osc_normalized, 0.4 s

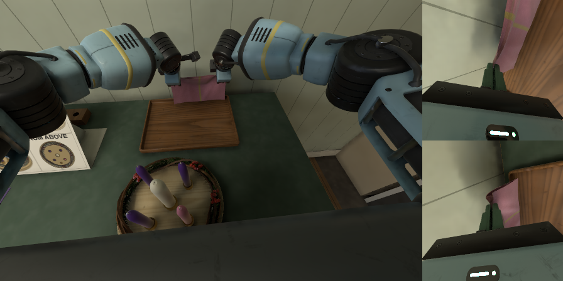R 767 -102 150, 65 -1 -76, -76 0 -65, 3. L 767 72 150, 64 -1 -77, -77 0 -64, 3. Base. Head -6 54. Camera 180 -7 515, 58 -6 -81, -10 -99 0

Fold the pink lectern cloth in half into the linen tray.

[0.000, 0.000, 0.000, 0.000, 0.000, 0.000, 0.98, 0.000, 0.000, 0.000, 0.000, 0.000, 0.000, 1.00, 0.000, 0.000, 0.000, 0.000, 0.000]
